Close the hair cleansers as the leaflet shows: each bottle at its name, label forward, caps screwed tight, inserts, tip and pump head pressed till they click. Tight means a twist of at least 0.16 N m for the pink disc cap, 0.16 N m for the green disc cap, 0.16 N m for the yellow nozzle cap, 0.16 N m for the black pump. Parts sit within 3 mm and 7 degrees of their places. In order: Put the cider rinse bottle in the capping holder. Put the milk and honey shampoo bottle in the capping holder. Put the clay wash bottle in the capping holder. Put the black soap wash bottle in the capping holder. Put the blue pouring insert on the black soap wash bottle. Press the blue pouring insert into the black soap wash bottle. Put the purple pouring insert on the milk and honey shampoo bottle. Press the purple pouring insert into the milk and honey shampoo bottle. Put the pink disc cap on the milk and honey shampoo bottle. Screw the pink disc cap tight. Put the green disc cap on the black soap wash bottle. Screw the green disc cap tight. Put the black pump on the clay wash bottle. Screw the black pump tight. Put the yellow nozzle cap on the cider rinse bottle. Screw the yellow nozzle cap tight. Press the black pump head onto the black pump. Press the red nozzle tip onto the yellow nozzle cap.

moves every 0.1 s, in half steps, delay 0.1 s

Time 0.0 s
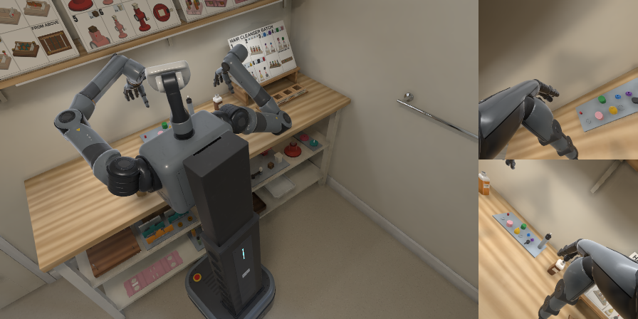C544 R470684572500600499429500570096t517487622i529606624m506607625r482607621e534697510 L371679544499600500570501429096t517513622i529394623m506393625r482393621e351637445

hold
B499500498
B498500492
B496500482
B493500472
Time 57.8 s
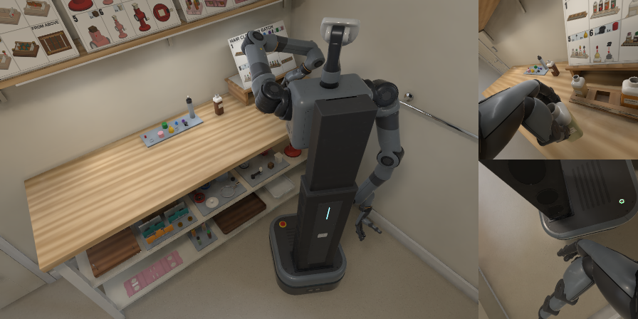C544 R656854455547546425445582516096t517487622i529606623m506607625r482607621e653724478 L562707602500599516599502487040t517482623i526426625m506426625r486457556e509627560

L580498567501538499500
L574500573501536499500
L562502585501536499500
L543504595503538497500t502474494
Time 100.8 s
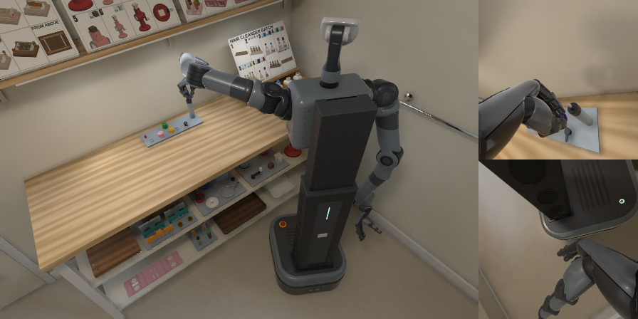C544 R656854455547546425446582516096t517487622i529606623m506607625r482607621e652724478 L419708601498600500594501466006t517466624i524444624m506444626r487458557e454631508

L602478523499506499500
L603492525499504499500t501491498
L602498523499504499500t501492498m500508496
L603498525500506500500i500503499e520482537
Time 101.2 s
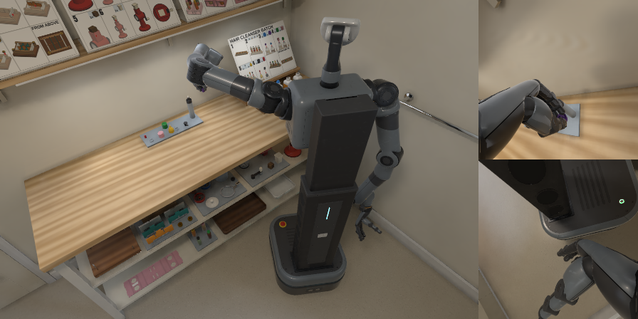C544 R656854455547546425445582516096t517487622i529606623m506607625r482607621e652724478 L437702605499600500593501463006t517466624i524444624m506444627r486457556e456628511

L602500523r500500501
L603498525499504499500t501492498
L603500522499506499500
L600502522500506500500
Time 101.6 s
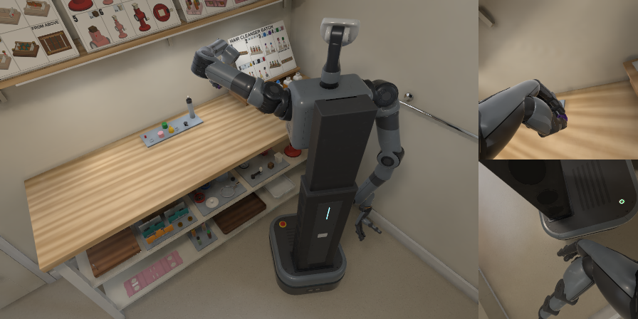C544 R656854455547546425445582516096t517487622i529606623m506607625r482607621e653724477 L462702612499600500592501460006t517467624i524444624m506444626r486457557e460625519

L599502523500504500500
L602500523499504499500
L603500522499506499500e543488556
L602500521500506500500t501491497
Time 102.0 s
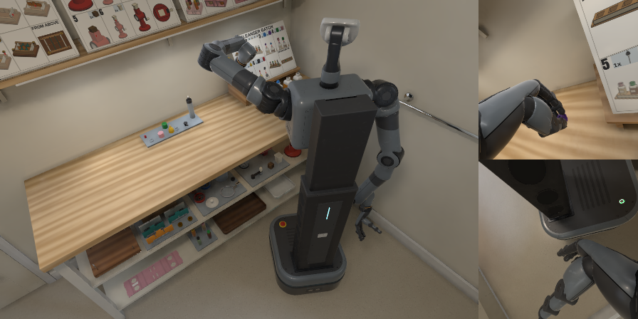C544 R656854455547546425446582516096t517487622i529606623m506607625r482607621e653725478 L483702616499600500590501457006t517467624i524444624m506444626r486457557e467623530

L602500521500506500500
L602504523
L600508525500504500500t500490497i500504499m500509495r500500499
L600514522500506500500
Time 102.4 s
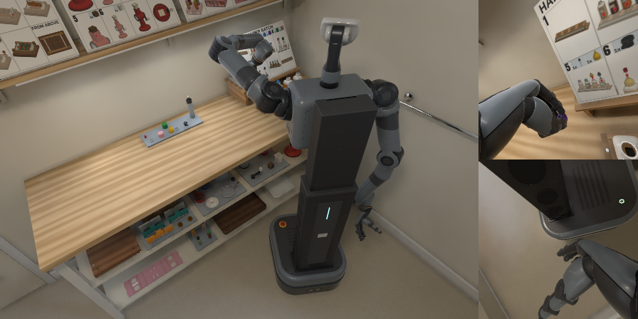C544 R656854455547546425446582516096t517487622i529606623m506607625r482607621e653724478 L506702621498600500588501453006t517466624i524444624m506444626r486457557e478622542

L595522522501506499500
L586530519501504499500
L554538512e544516530
L523538506
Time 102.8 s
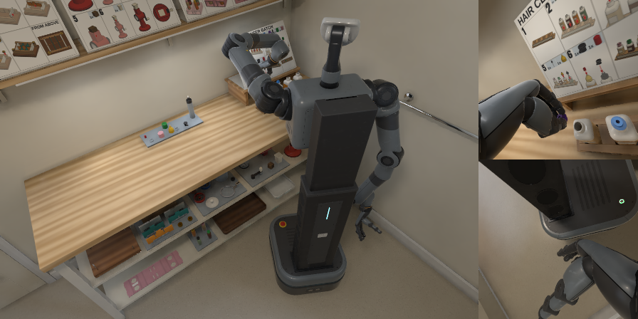C544 R656854455547546425445582516096t517487622i529606623m506607625r482607621e653724478 L526707626498600500587501450006t517466623i524445625m506444626r486457556e491625553

L504522501
L499508499t501493498i500502499m500508495
Lr500500501
Lm500508496
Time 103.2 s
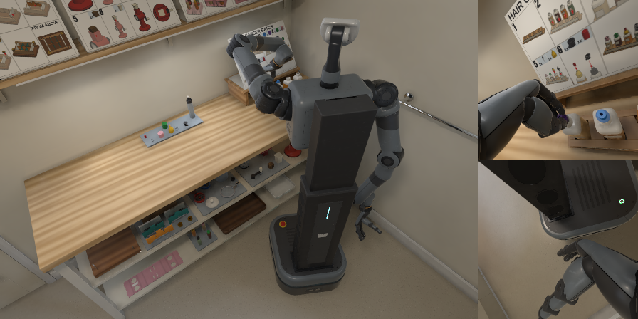C544 R656854455547546425446582516096t517487622i529606623m506607625r482607621e653724477 L529712627499600500587501450006t517467624i524445625m506444626r486457556e494627556

L500498500499502501500
L500500500496500510500
L500502500491500517500
L501502501493500513500
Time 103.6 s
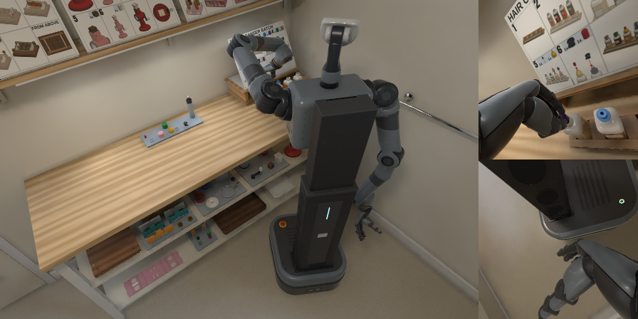C544 R656854455547546425446582516096t517487622i529606623m506607625r482607621e653725478 L529712626496600498586503450006t517467624i524444624m506444626r486457557e495627556

hold
L499500499
hold
L499500499501500501500
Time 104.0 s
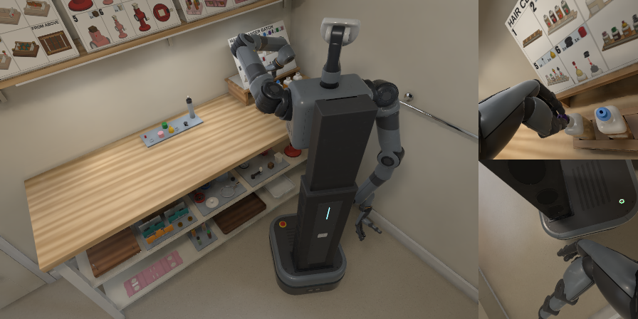C544 R656854455547546425445582516096t517487622i529606623m506607625r482607621e653725477 L529713626490599495586506450006t517467624i524444624m506444626r486457557e498628557

hold
hold
L500504500499500501500
L499506501
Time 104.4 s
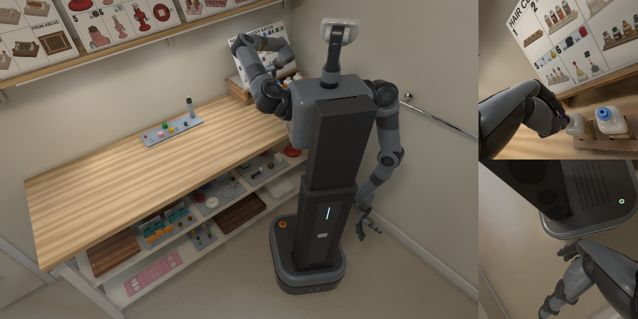C544 R656854455547546425445582516096t517487622i529606623m506607625r482607621e653725477 L529713626490599496586507450006t517467624i524444624m506444626r486457557e498628557

L499508501
L500508500
L500512500
L500510500
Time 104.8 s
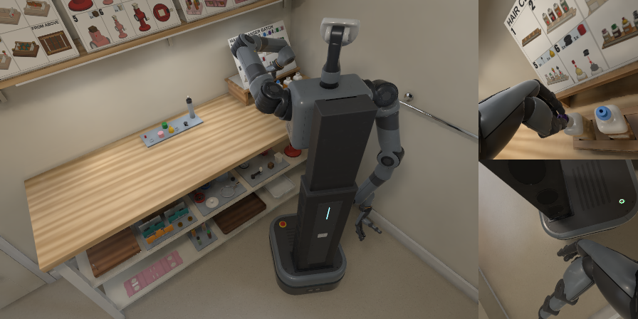C544 R656854455547546425446582516096t517487622i529606623m506607625r482607621e653725477 L529714627489599495586507450006t517467624i524444624m506444626r486457557e499629558

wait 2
L499500499
hold
Lt500496499i500501500m500504498
Lt500501500i500501500m500501500
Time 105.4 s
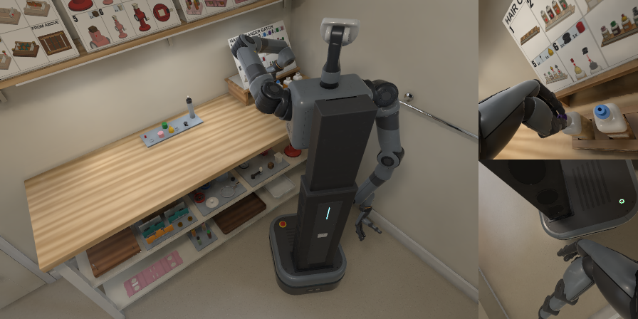C544 R656854455547546425446582516096t517487622i529606623m506607625r482607621e653725477 L529716626489599495586507450006t517467624i524444624m506444626r486457557e499629558

Li500499500m500499500
Lt500502500i500498500m500498500
Lt500502500i500497500m500497500
Lt500503500i500496500m500497500
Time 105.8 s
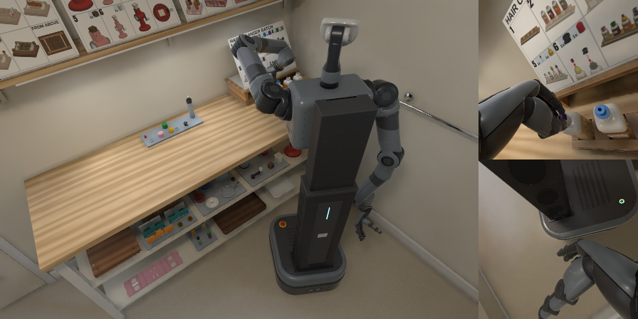C544 R656854455547546425446582516096t517487622i529606623m506607625r482607621e653725477 L529716626489599495586507450009t517469624i524444624m506443626r486457557e499629558

Lt500506500i501492500m500491499r500501503
Lr500502506
Lt500502500m500495499r500502507
Lt500499500
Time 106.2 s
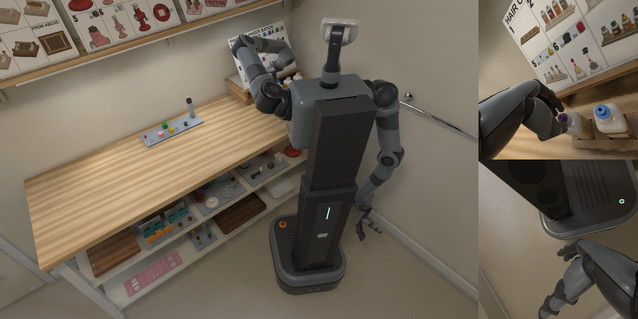C544 R656854455547546425446582516096t517487622i529606623m506607625r482607621e653725477 L528716626489599495586507450021t517474624i525436624m506435625r487458560e499629558

L500496500t500498500r500501503
L500488500t500498500r500500502
L499484499503500494500
L499484496507500485500r500500501
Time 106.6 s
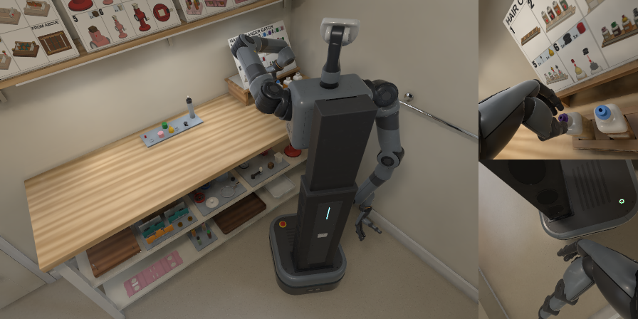C544 R656854455547546425446582516096t517487622i529606623m506607625r482607621e653725477 L528715626489599495586507450022t517473624i525435624m506434625r487460566e499629558

L497488494509500483500
L497494497504500490500
hold
hold
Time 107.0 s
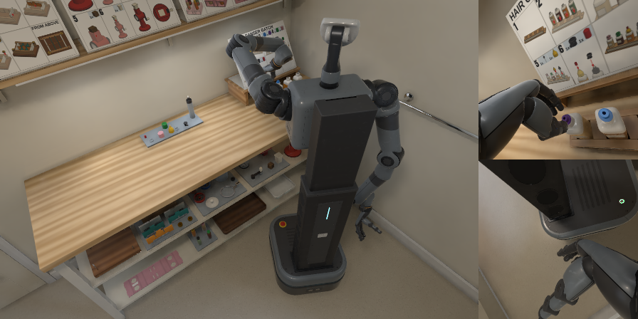C544 R656854455547546425446582516096t517487622i529606623m506607625r482607621e653725478 L528712626498600500586501450021t517472624i525435624m506434625r487460567e493627555

hold
hold
L497502500
hold
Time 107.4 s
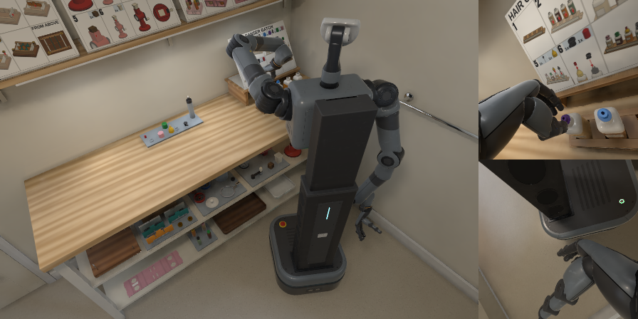C544 R656854455547546425445582516096t517487622i529606623m506607625r482607621e653725477 L529712626498600500586501450021t517472624i525435624m506434625r487460567e493627555

hold
hold
Lt500495500i500504500m500506500
hold
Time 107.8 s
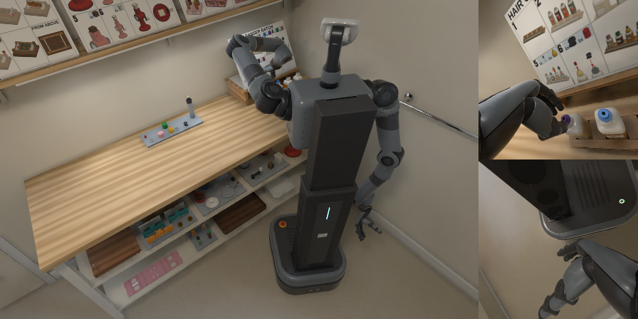C544 R656854455547546425446582516096t517487622i529606623m506607625r482607621e653725477 L528713626498600499586501450021t517472624i525435624m506434625r487460567e493627555

Lt500495500i500504500m500506500
Lt500495500i500505500m500506500
Lt500496500m500506500
Lt500495500i500505500m500506500
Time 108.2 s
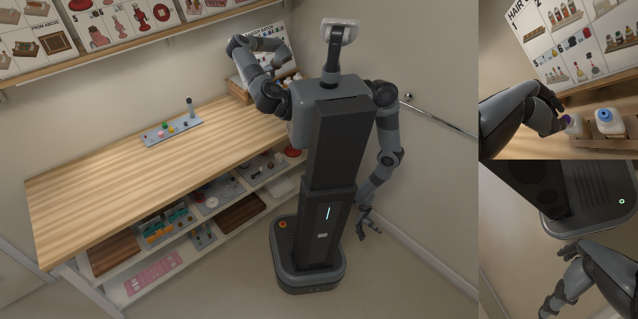C544 R656854455547546425446582516096t517487622i529606623m506607625r482607621e653725477 L528713626498600500586501450009t517466624i525440625m506441625r487460567e493627555

Lt500495500i500505500m500505499
Lt499495500i500505500
L500502500t500498500i500502500
L504506501t500495498i500502499m500503499r500500499
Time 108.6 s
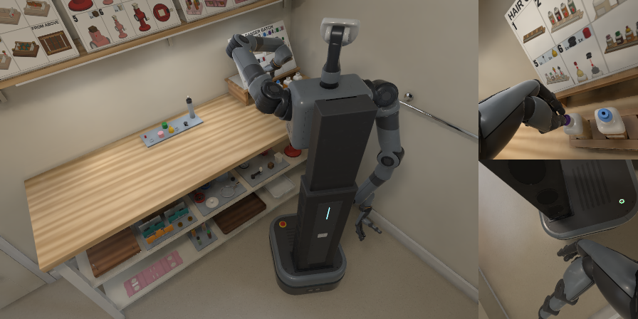C544 R656854455547546425446582516096t517487622i529606623m506607625r482607621e653725477 L528713626498600500586501450000t517461624i524445625m506448625r487460567e493627555

L504510501t501491497i500505498m500505498r500500497
L503512500t501487495i499507497m500506497
L500512500r500500497
L500514500r500500497
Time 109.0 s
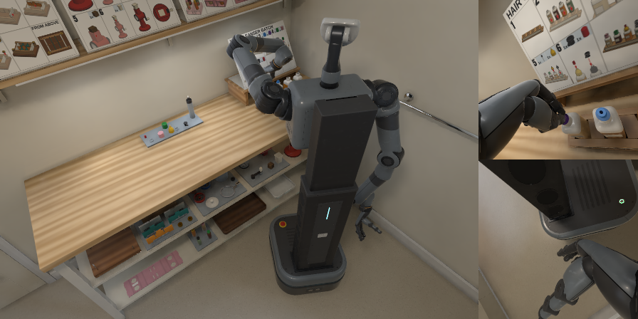C544 R656854455547546425445582516096t517487622i529606623m506607625r482607621e653725477 L529714626498600500586501450000t517458623i524447624m506450624r487460565e494628556

L499516501r500500497
L499516501m500506498r500500497
L499510501r500500497
L499500501
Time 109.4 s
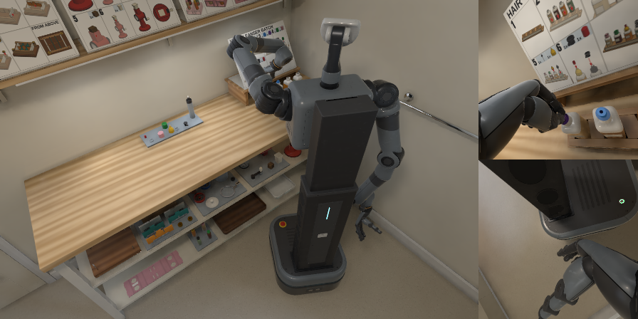C544 R656854455547546425445582516096t517487622i529606623m506607625r482607621e653725478 L529714626499600500587501450000t517457623i524447624m506450624r487460561e494628556

L499492501r500499498
L500488500
L501488499t501491497i500505499m500503498r500499499
Lt502490496i500505498m500504497r500499499
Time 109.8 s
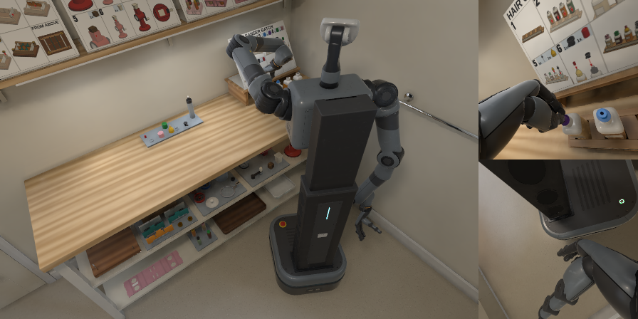C544 R656854455547546425446582516096t517487622i529606623m506607625r482607621e653725477 L529713627498600499586501450000t517457623i524447624m506451624r487459558e493628555

Lt502489496i500506498r500499499
L499500501r500499499
hold
hold
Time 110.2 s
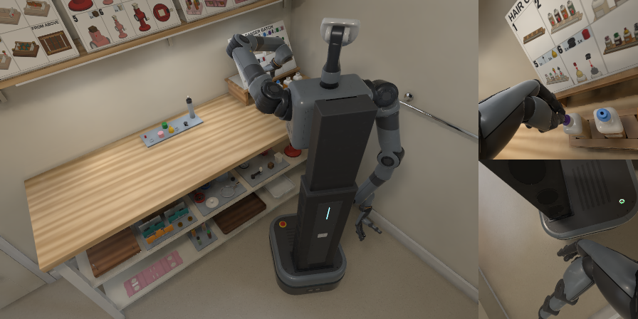C544 R656854455547546425446582516096t517487622i529606623m506607625r482607621e653725477 L529712626498600500586501450000t517457623i524447624m506451624r487458557e493627555

L493482496501498499500t501490496m500504498
L480468491501496499500t501499499i500498500m500496500r500501502
L446480480500492500500t500516501i501489500m500486501r500502506
L414502467499490501500t500525501i502479501m500476501r500501506
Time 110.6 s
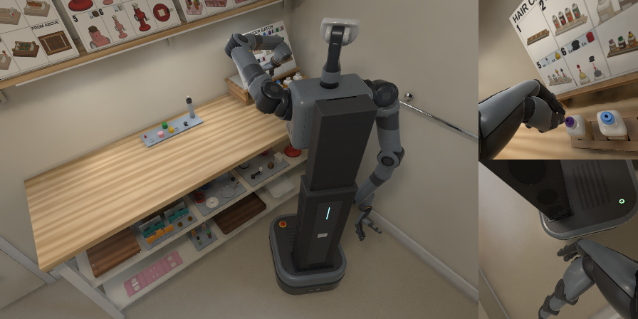C544 R656854455547546425445582516096t517487622i529606623m506607625r482607621e653725477 L527709626499600500587501451000t517457623i524447624m506450624r487458557e491625553

L397514461500490500500t500526501i502482500m500480501r500501506
L396518460500490500500i502484500m500483500r500501505
L399518460500490500500e444496449
L399516460500490500500r500500502
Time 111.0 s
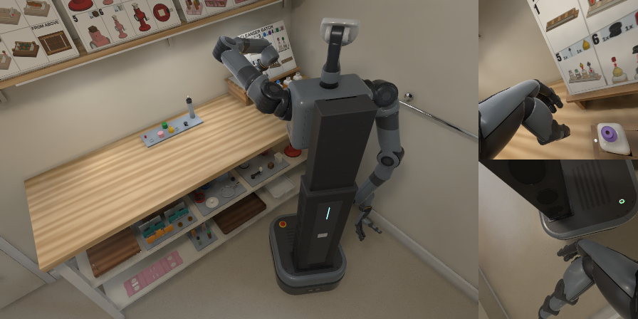C544 R656854455547546425446582516096t517487622i529606623m506607625r482607621e653725478 L507710618499600500591501457041t517483624i526426625m506426625r487460565e478625544

L401516462500492500500
L397520461499490501500
L399520460499490501500
L399518460499490501500
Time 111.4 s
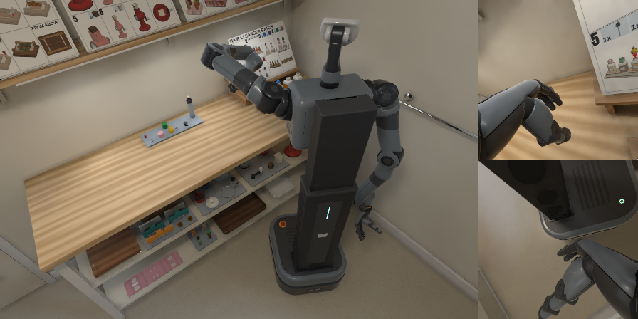C544 R656854455547546425445582516096t517487622i529606623m506607625r482607621e653725478 L485714610499600500593501464048t517486624i526421625m506421624r487460567e467625532

L400516461500490500500
L400516461500490500500e471508445
L396518460500490500500
L397518461500490500500
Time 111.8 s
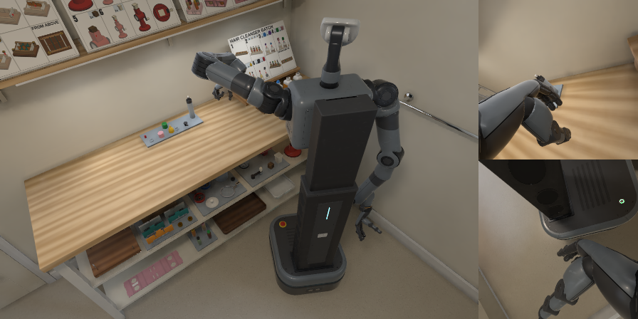C544 R656854455547546425446582516096t517487622i529606623m506607625r482607621e653724478 L463718601499600500596501471048t517486624i526421625m506421624r487460567e459628519

L397518461500490500500
L398516462500492500500
L400516461499492501500
L397518461499490501500
